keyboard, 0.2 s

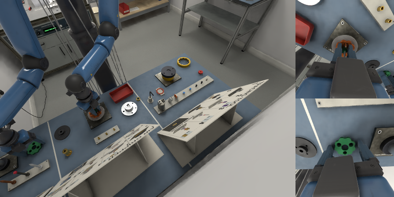R -604 664 187, 0 100 0, -75 0 -66, 80. L -312 626 363, 0 100 0, -48 0 -88, 21. Base. Camera 680, -4 82 57, 100 5 0

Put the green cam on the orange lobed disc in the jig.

R> f1 w1 x5 L> z15
